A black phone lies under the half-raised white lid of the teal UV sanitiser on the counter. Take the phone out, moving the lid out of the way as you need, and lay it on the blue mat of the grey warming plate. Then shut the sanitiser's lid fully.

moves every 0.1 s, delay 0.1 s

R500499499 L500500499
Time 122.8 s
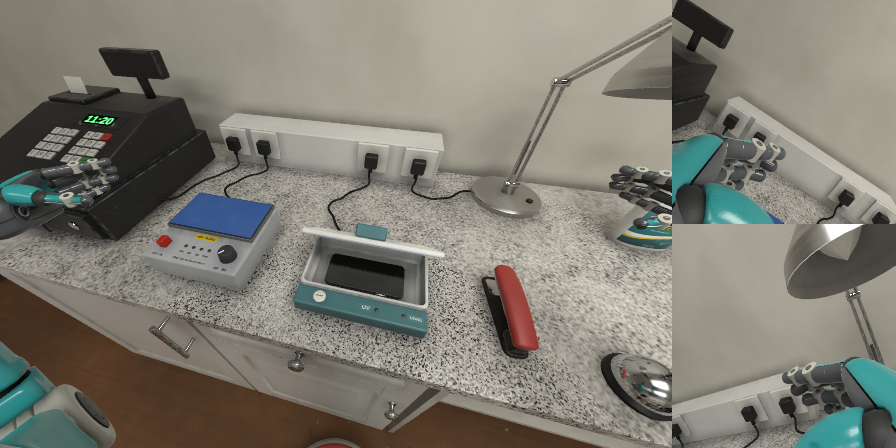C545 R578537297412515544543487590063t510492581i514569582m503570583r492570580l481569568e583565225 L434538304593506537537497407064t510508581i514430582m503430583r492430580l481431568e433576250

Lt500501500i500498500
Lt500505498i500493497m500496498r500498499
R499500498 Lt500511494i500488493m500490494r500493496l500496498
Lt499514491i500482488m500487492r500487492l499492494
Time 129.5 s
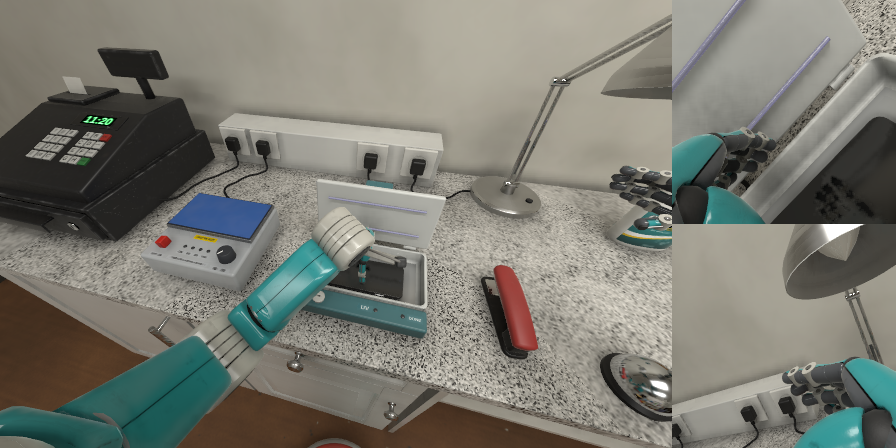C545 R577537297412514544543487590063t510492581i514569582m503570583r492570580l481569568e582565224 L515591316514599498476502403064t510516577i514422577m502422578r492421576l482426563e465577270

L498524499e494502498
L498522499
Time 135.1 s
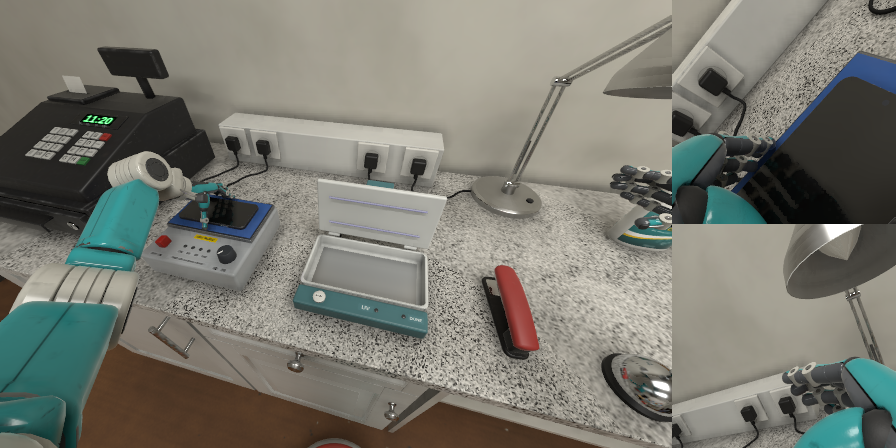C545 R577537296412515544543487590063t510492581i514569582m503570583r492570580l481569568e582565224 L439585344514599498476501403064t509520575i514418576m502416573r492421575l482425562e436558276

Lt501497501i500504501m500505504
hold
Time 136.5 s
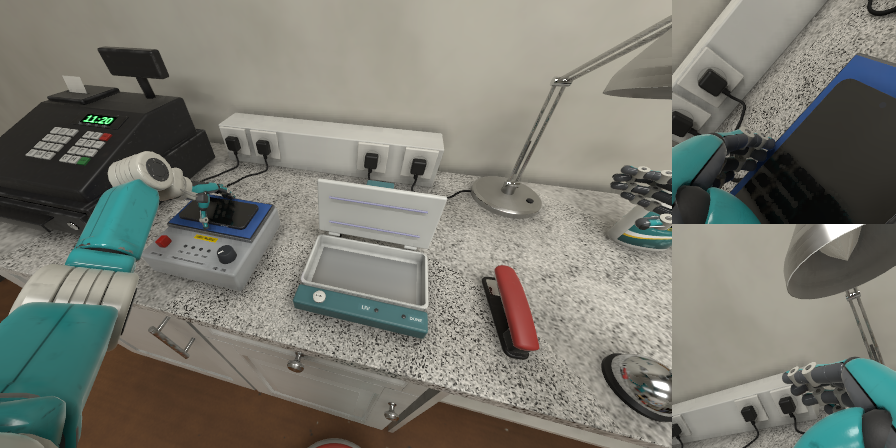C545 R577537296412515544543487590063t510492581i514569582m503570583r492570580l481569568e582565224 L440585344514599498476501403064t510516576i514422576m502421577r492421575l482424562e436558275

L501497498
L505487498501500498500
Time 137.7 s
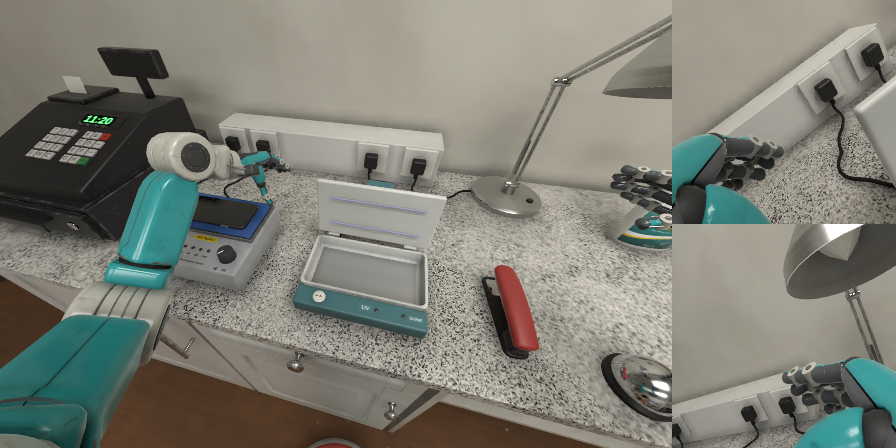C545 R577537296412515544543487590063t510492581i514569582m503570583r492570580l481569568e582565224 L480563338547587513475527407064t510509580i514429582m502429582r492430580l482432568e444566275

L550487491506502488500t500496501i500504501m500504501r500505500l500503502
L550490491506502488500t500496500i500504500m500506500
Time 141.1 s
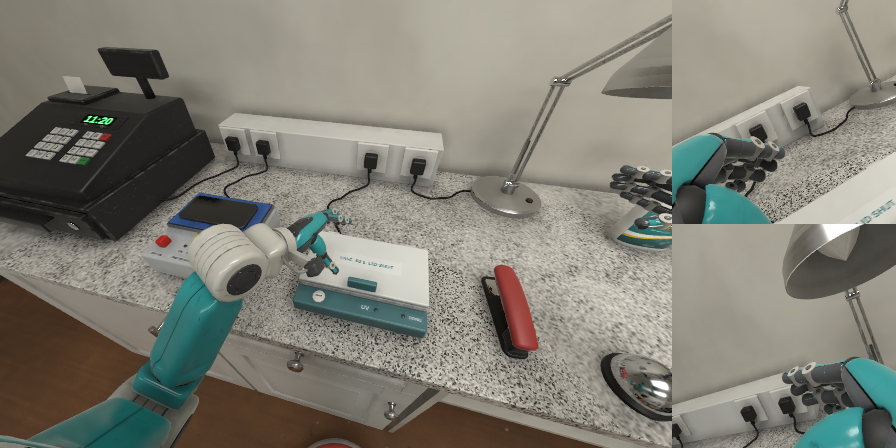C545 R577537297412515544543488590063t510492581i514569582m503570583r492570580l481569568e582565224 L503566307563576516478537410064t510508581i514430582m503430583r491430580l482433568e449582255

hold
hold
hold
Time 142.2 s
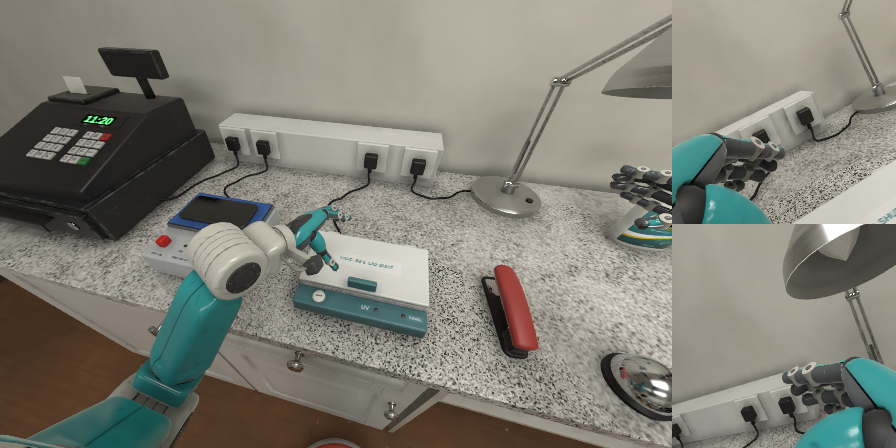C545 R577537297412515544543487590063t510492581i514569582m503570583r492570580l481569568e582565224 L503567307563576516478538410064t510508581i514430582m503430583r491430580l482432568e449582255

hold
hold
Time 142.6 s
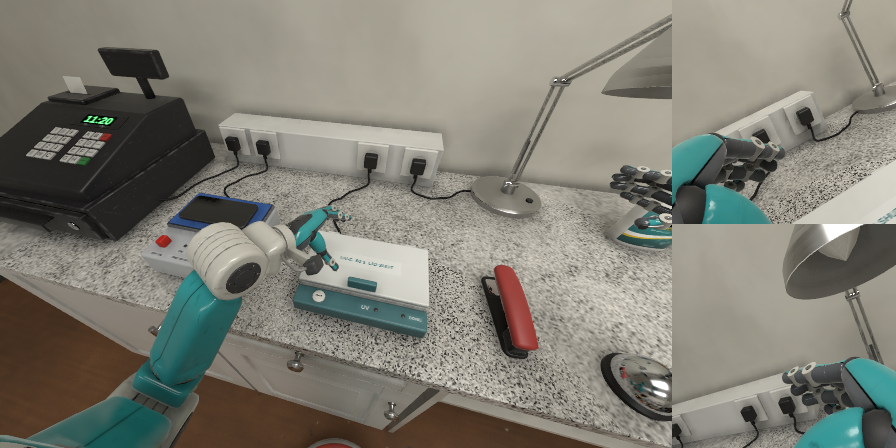C545 R577537297412515544543487590063t510492581i514569582m503570583r492570580l481569568e582565224 L503567307563576516478538410064t510508581i514430582m503430583r491430580l482432568e449582255

done
